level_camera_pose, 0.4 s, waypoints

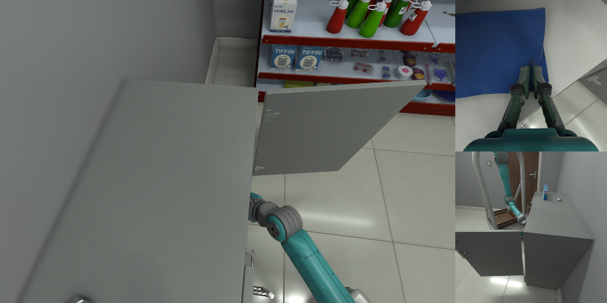R -12 742 222, -58 64 50, 65 0 76, 4. Camera 1369, -3 88 47, 100 4 0
R497686305442564550565500576004

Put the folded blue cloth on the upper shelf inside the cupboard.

R495678308442564550565500576001
